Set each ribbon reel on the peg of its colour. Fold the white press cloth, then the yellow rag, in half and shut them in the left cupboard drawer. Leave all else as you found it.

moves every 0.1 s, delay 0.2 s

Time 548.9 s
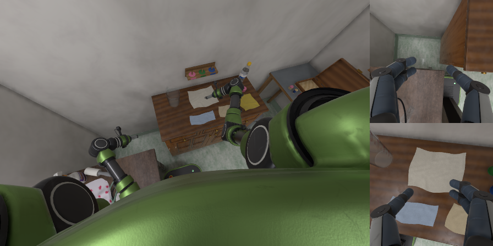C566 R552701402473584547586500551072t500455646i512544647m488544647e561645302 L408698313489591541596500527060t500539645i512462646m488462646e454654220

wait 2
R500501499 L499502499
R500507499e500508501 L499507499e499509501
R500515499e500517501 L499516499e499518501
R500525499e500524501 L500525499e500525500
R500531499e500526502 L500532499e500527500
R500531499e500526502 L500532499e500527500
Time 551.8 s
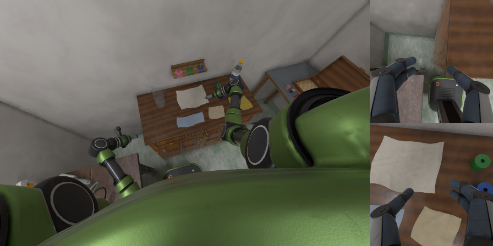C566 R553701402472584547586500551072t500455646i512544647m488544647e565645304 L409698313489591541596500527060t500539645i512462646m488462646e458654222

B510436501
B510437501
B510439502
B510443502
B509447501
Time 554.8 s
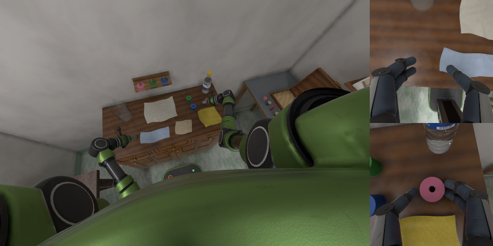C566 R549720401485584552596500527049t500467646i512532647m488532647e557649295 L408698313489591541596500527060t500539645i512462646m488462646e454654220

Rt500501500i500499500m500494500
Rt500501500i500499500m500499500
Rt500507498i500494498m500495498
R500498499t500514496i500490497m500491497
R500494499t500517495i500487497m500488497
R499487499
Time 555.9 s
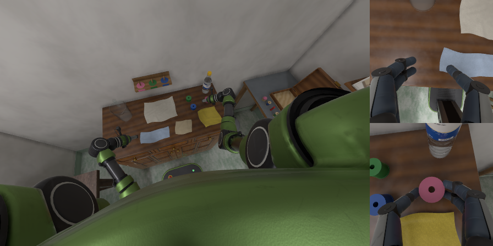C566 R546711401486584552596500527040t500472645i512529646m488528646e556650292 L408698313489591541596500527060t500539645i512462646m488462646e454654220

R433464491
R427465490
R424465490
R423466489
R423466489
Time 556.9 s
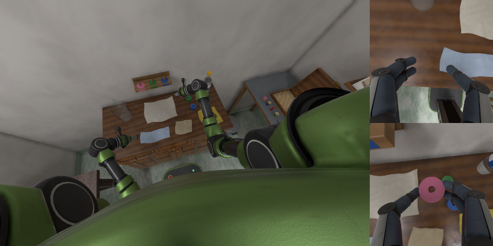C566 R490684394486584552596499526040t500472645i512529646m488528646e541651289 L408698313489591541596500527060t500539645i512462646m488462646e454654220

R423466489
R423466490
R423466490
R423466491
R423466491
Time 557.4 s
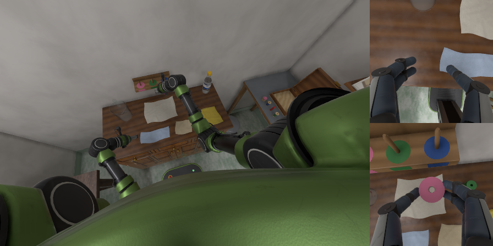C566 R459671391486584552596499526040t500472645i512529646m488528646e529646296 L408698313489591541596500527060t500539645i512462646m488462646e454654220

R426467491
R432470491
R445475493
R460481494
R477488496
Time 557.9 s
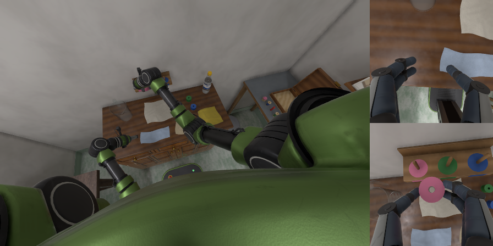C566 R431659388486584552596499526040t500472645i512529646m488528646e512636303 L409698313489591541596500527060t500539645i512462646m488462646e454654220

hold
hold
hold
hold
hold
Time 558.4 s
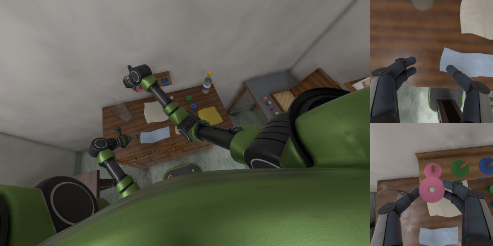C566 R425656388486584552596500527040t500472645i512529646m488528646e508633304 L409698313489591541596500527060t500539645i512462646m488462646e454654220

hold
R502499500
hold
R503499500
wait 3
R500499503
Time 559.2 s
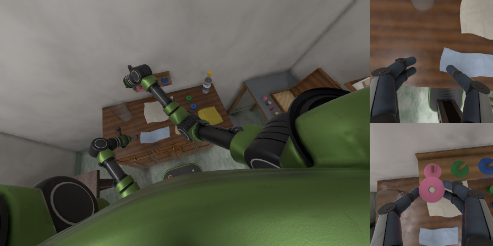C566 R425656388486584552596500527040t500472645i512529646m488528646e508634304 L409698313489591541596500527060t500539645i512462646m488462646e454654220

R499499509
R497499518
R496500525
R494499530
R494500532
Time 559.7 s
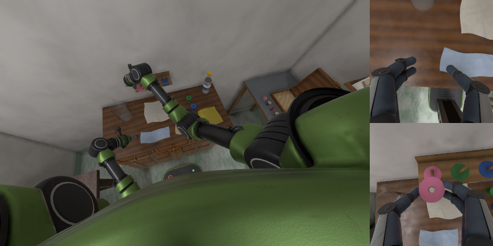C566 R424656393486584552596500527040t500472645i512529646m488528646e507631307 L409698313489591541596500527060t500539645i512462646m488462646e454654220

R496499527
R497499520
R499501511
R500503505t500514497i500487497m500488497
R501507501
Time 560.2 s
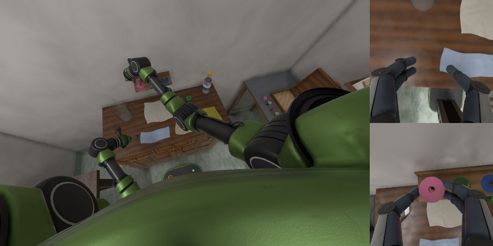C566 R422656403486584552596500527040t500472645i512529646m488528646e504623314 L409698312489591541596500527060t500539645i512462646m488462646e455654219

R502511500
R502516499
R502520499
R502522499
R501522499t500510498i500490498m500491498
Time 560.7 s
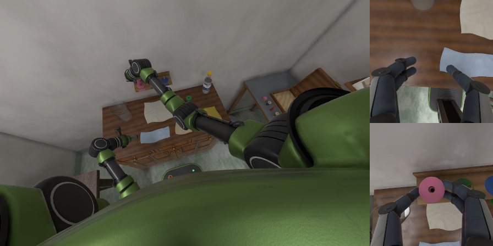C566 R422661403486584552596500527040t500472645i512529646m488528646e504623314 L409698312489591541596500527060t500539645i512462646m488462646e454654220

R501518499t500504499i500497499m500497499
R501513499t500499500i500501500m500501500
R501508499t500498500i500502500m500502500
Rt500497500i500503500m500503500
Rt500496500i500504500m500504500
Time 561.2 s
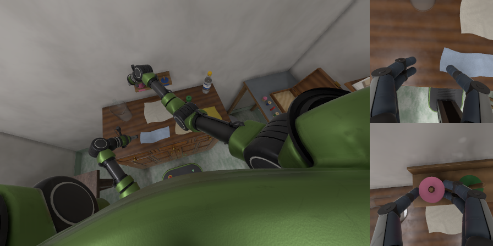C566 R422669403486584552596500527044t500470645i512531647m488530647e504624314 L409698312489591541596500527060t500539645i512462646m488462646e454654220

Rt500492500i500508500m500508500
R502499499i500506500
R502498499
R502494497i500501500
R503489494
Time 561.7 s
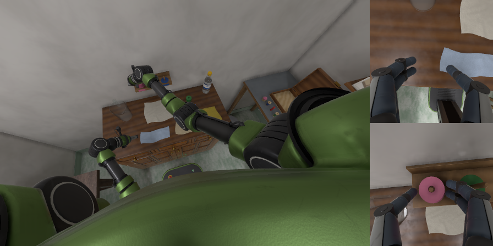C566 R422669404486584552596500527059t500462645i512538647m488537647e504624314 L409698312489591541596500527060t500539645i512462646m488462646e454654220

R506482486
R511478477
R523482470
R535490467t500496500i500504500m500504500
R551504470t500494500i500506500m500506500
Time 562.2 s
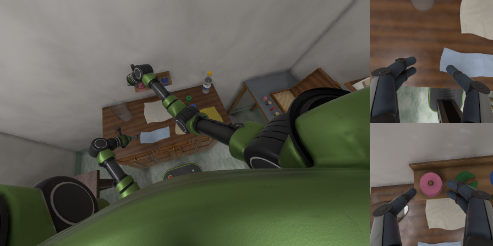C566 R425663398485584552596500527060t500461645i512538647m488538646e507629309 L409698312489591541596500527060t500539645i512462646m488462646e455654219

R563516476
R572525483500501499500
R576530488
R578533491
R578534493
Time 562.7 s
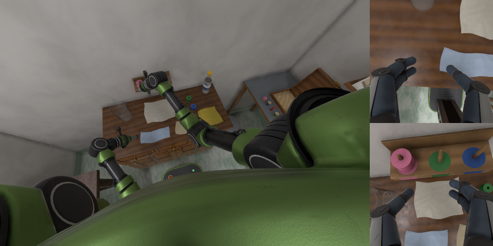C566 R448669389486584553596500526071t500455645i512543647m488543646e523644297 L408698313489591541596500527060t500539645i512462646m488462646e454654220

R578534495500500500500
R577534496
R577535497
R577535498
R577536499
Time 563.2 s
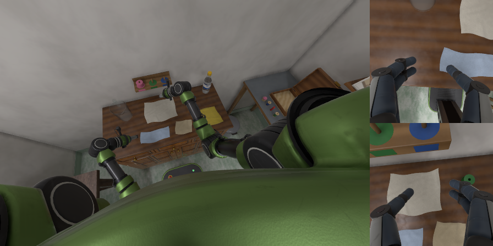C566 R479683387486584553596500527071t500455645i512544646m488544646e539652285 L408698313489591541596500527060t500539645i512462646m488462646e454654220

R576535499500500500500
R573534499
R567531499
R554525498
R540518499
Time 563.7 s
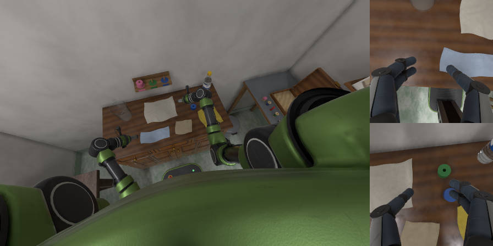C566 R508697387485584553596500527071t500455645i512544646m488544646e547654277 L408698313489591541596500527060t500539645i512462646m488462646e454654220

R524511498
R512505499
hold
hold
hold
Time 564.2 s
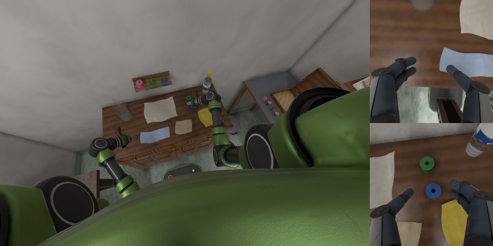C566 R519702387485584553596500527071t500455645i512544646m488544646e549654276 L408698313489591541596500527060t500539645i512462646m488462646e454654220

hold
hold
hold
R499499499
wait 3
R501507499t500505500i500496500m500496500
R501515499i500495500m500495500
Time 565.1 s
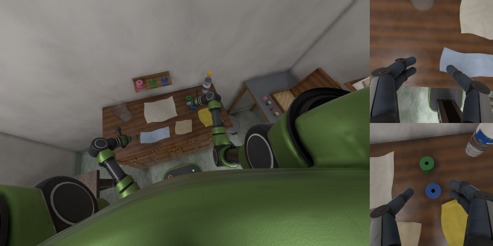C566 R518702387486584553596500527071t500455645i512544646m488544646e549654276 L408698313489591541596500527060t500539645i512462646m488462646e454654220

R502527499500499500500t500505500i500495500m500495500
R502535498t500504500
R502538498t500501500
R501536498t500505500i500496500m500496500
R500529499t500503500i500497500m500497500
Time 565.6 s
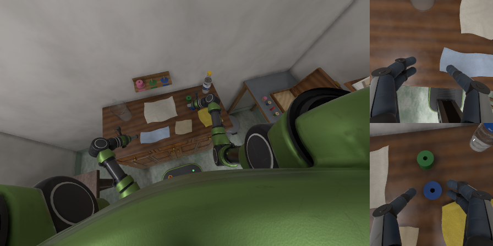C566 R519712387485584552596500527060t500461645i512539647m488539647e549654277 L408698313489591541596500527060t500539645i512462646m488462646e454654220

R500520499t500505500i500495500m500495500
R500511499t500505500i500495500m500495500
Rt500505500i500495500m500495500
Rt500505500i500495500m500495500
Rt500505500i500495500m500495500
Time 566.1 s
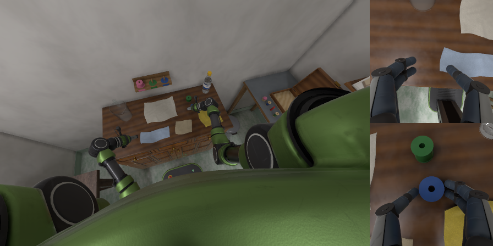C566 R519720387485584552596500527048t500468645i512533647m488533647e549654278 L408698313489591541596500527060t500539645i512462646m488462646e454654220

Rt500505500i500495500m500495500
Rt500499500i500500499m500495500
Rt500502500i500498500m500499500
Rt500508498i500494499m500495499
R500494499t500515496i500489498m500492498
R500486499t500517495i500487497m500489497
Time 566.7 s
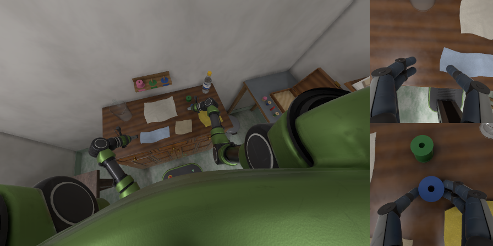C566 R519720387485584552596500527042t500470646i512530647m488528647e549654278 L408698313489591541596500527060t500539645i512462646m488462646e454654220

R497473500t500515496
R491460502i500486497m500488497
R479450504
R466443507
R454439510
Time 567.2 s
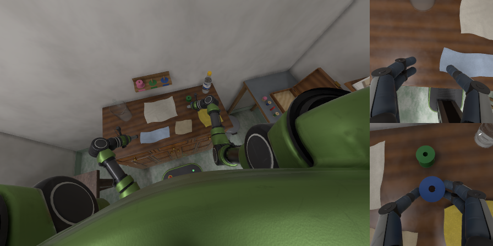C566 R516710387485584553596500527040t500472645i512530647m488528647e549654277 L408698313489591541596500527060t500539645i512462646m488462646e454654220

R446436513
R442435514
R440435514
R440435513
R440435513
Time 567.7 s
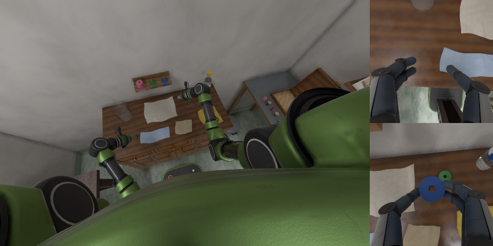C566 R496685393486584552596499527040t500472645i512530647m488528647e543652286 L408698313489591541596500527060t500539645i512462646m488462646e454654220

R442437513
R446441512500500501500
R455451509
R467463506
R481477503
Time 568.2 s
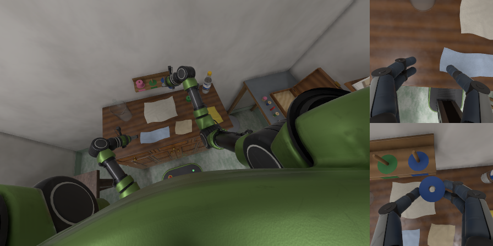C566 R474661398485584552596500527040t500472645i512530647m488528647e532645300 L408698313489591541596500527060t500539645i512462646m488462646e454654220

hold
hold
hold
R500499499
hold
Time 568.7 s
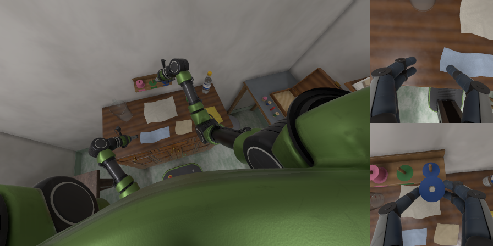C566 R469656399485584552596500527040t500472645i512530647m488528647e529643303 L408698313489591541596500527060t500539645i512462646m488462646e454654220

R500499500
R499499504
R498499509
R495500518
R493501525
R491501531
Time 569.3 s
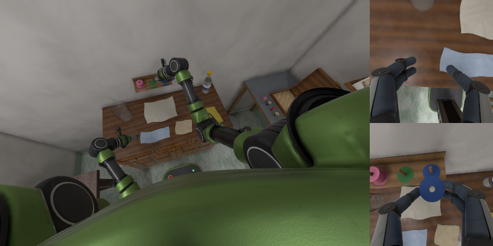C566 R468656402485584552596500527040t500472645i512530647m488528647e528641306 L408698313489591541596500527060t500539645i512462646m488462646e454654220

R490500532
R492499527
R494499520
R497501512
R499503505
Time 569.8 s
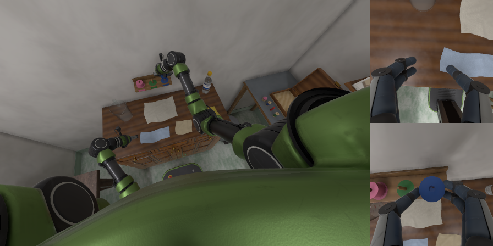C566 R464656413485584552596500527040t500472645i512530647m488528647e525635314 L409698312489591541596500527060t500539645i512462646m488462646e454654219

R500507501
R501512499
R501517499
R501520499
R501521499
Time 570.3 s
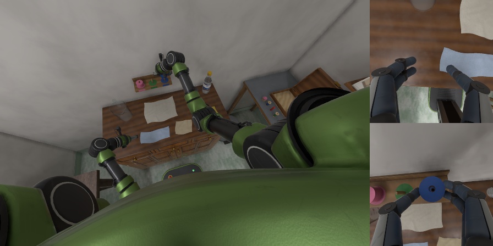C566 R464660415485584552596500527040t500472645i512530647m488528647e525634315 L408698312489591541596500527060t500539645i512462646m488462646e454654220

R500522499t500511498i500489498m500491498
R500518499t500504499i500496499m500497499
R500514499t500499500i500501500m500501500
R500508499t500498500i500502500m500502500
R501504499t500497500i500503500m500503500
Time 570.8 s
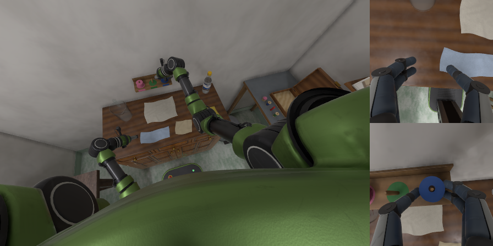C566 R464668415485584552596500527042t500471645i512531647m488529647e525635314 L408698312489591541596500527060t500539645i512462646m488462646e454654220

Rt500496500i500504500m500504500
Rt500491500i500507500m500509500
Ri500505500m500507500
Ri500503500
R501495497
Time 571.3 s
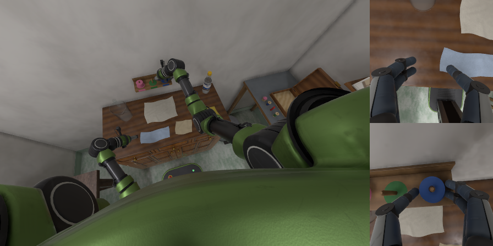C566 R464669415485584552596500527057t500463645i512538647m488537647e526635313 L408698312489591541596500527060t500539645i512462646m488462646e454654220

R502490494
R505483487
R509479479
R518485472
R528497469t500495500i500504500m500504500
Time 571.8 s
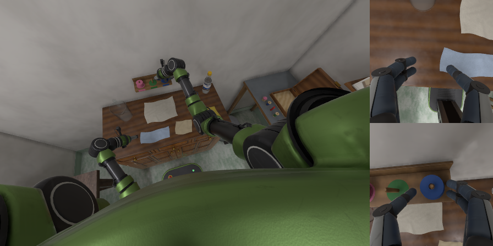C566 R465665412485584553596500527060t500461645i512538647m488538647e527637311 L409698312489591541596500527060t500539645i512462646m488462646e454654219

R540515474500499500500t500494500i500506500m500506500
R549532482
R555545490
R557552497
R558556503
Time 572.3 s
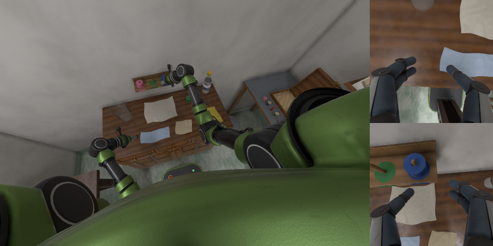C566 R480671404484584552596500528071t500456645i512543647m488543647e535645301 L408698313489591541596500527060t500539645i512462646m488462646e454654220

R557557507
R554555509
R549551510500501500500
R540541509
R529530507
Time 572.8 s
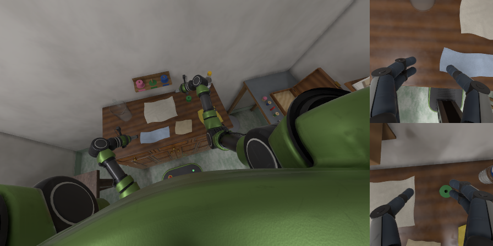C566 R502694406484584552596501528071t500455645i512544647m488544647e543648297 L408698313489591541596500527060t500539645i512462646m488462646e454654220

R517517504
R508508501
hold
hold
hold
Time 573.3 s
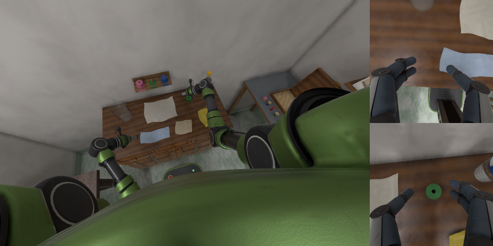C566 R509702408484584552596501528071t500455645i512544647m488544647e545648298 L408698313489591541596500527060t500539645i512462646m488462646e454654220

R501507499t500505500i500496500m500496500
R502515498500501499500i500495500m500495500
R502527498m500495500
R503535497t500503500i500498500m500498500
R502538497t500508500i500495500m500494500
R502536497t500502500i500498500m500498500
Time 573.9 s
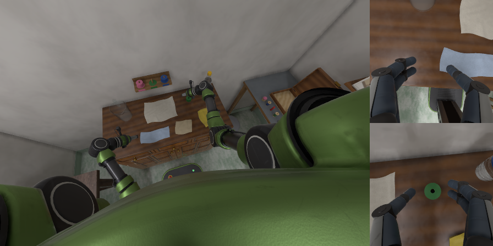C566 R510707408485584552596500527062t500460645i512540647m488539647e545647299 L408698313489591541596500527060t500539645i512462646m488462646e454654220

R501528498t500507499i500494499m500494499
R501520499t500505500i500495500m500495500
Ri500495500m500495500
R500505499t500504501i500495501m500496501
Rt500504500i500495500m500495500
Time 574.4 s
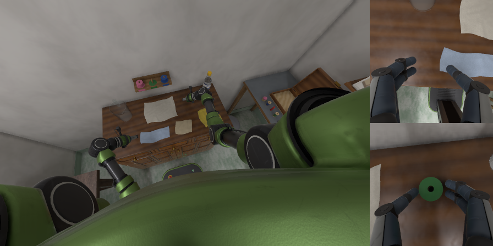C566 R510720408486584552596500527049t500468645i512534646m488533646e545646301 L408698313489591541596500527060t500539645i512462646m488462646e454654220

Rt500504500i500495500m500495500
Rt500499500i500499500m500495500
Rt500499500m500495500
Rt500502499i500497499m500498499
R500499499t500510498i500493498m500495499
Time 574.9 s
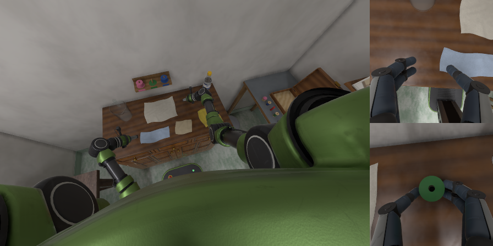C566 R510720408486584552596500527043t500469645i512531647m488528647e545646302 L408698313489591541596500527060t500539645i512462646m488462646e454654220

R500494499t500516496i500489497m500491498
R500487498t500516495i500488497m500489497
R497474497t500515496i500487497
R492463495
R481453492i500486497m500489497
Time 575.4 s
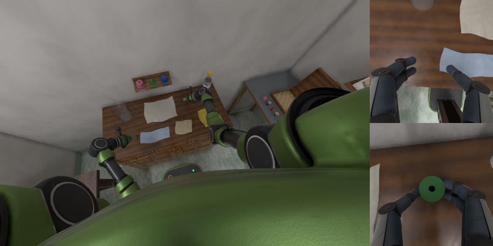C566 R510717407486584552596500527039t500473645i512530647m488528646e545647300 L408698313489591541596500527060t500539645i512462646m488462646e454654220

R469448486
R457445481
R448443478
R443443477
R440442478
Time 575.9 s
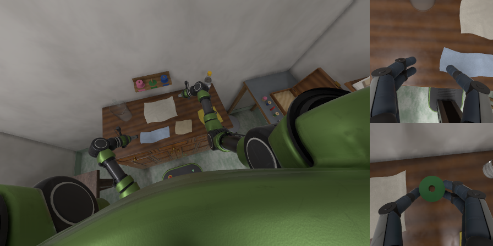C566 R497697402486584552596499527039t500473645i512530647m488528646e542649294 L408698313489591541596500527060t500539645i512462646m488462646e454654220

R439443479
R437443481
R436445485
R434446488
R435449493
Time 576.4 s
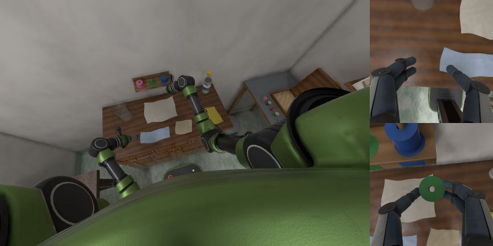C566 R473675395486584552596499527039t500473645i512530647m488528646e534648295 L408698313489591541596500527060t500539645i512462646m488462646e454654220

R439454496
R450463498
R463472499
R478483499
hold
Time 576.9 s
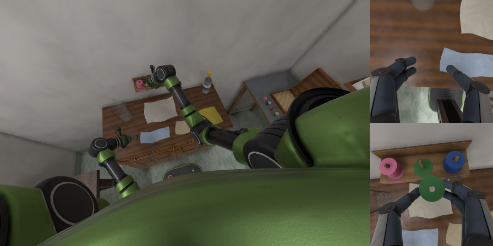C566 R450658394486584552596499527039t500473645i512530647m488528646e522641302 L409698313489591541596500527060t500539645i512462646m488462646e454654220

hold
hold
hold
hold
hold
hold
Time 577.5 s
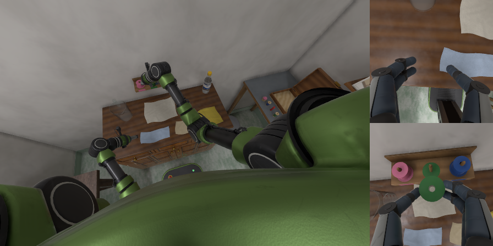C566 R447656394486584552596500527039t500473645i512530647m488528646e520639303 L409698313489591541596500527060t500539645i512462646m488462646e454654220

R502499499
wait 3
R500499503 L504502508498503500500t500496500i500504500m500504500
R498499509 L508505519495506501500t500492500i500507500m500507500
R495499518 L514511538491512501500t500496500i500503500m500503500
R493500525 L520517555488517501500t500498500i500502500m500502500
R492500530 L525520569485521501500t500495500i500505500m500505500
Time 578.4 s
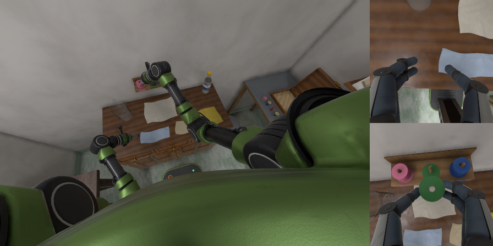C566 R447656397486584552596500527039t500473645i512530647m488528646e519638306 L410699318490592537598502521050t500534645i512467646m488467646e450655224

R491500532 L528522576483523501500t500495500i500505500m500505500
R493499527 L529521577483524502500i500505500m500505500
R496499520 L529520573483523502500t500497500i500502500m500502500
R499500510501500500500 L525515559486519501500t500492498i500506499m500506499
R500502504 L519510543490514501500t500497500i500502500m500502500
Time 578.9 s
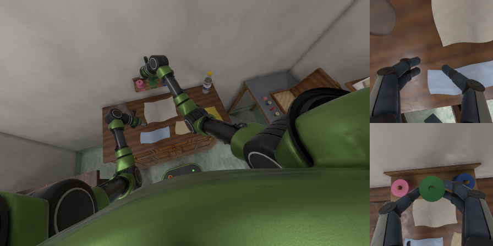C566 R443657407486584552596499527039t500473645i512530647m488528646e515631313 L421709346497598517599505490041t500529645i512471647m488471647e435651256

R500506500 L512505524t500493499i500506499m500506499
R500510499 L506501511498504500500t500503501i500499500m500499500
R501516498
R501520498
R501522499
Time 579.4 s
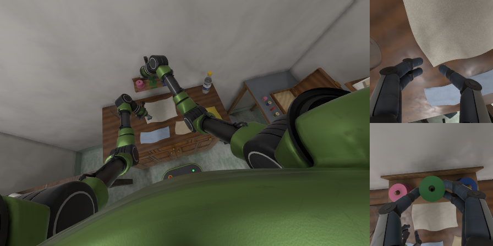C566 R443660409486584553596499527039t500473645i512530647m488528646e515631313 L425712357497600509597504477034t500526645i512474646m488474646e433645273

R501522499t500511497i500490498m500491498
R501519499t500504499i500497499m500497499
R501514499t500499500i500501500m500501500
R501508499t500498500i500502500m500502500
Rt500497500i500503500m500503500
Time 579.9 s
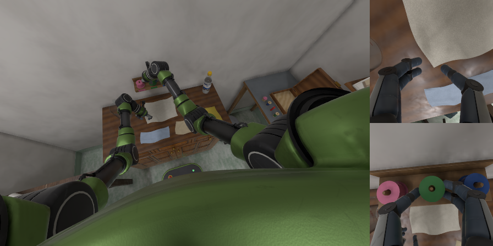C566 R443668409486584553596499527041t500472645i512531647m488529646e516632312 L425712357498600509597504477037t500527645i512473646m488473646e432644273

Rt500496500i500504500m500504500
Rt500491500i500507500m500508500
Ri500505500
R501498498
R502494496
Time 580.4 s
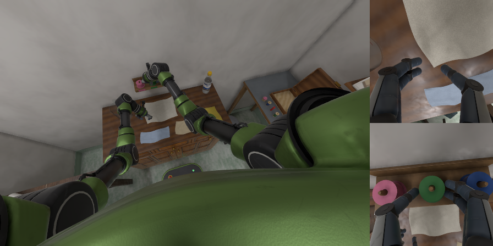C566 R443669409486584553596499527056t500463645i512537647m488536646e516632312 L425712357498600509597504477037t500527645i512473646m488473646e433644273

R503489493
R506482484t500500501
R510479475499499499500t500504501i500496500m500496500
R518489465497495497500t500508500i500493500m500493500
R526505460494491495500t500504500i500496500m500497500
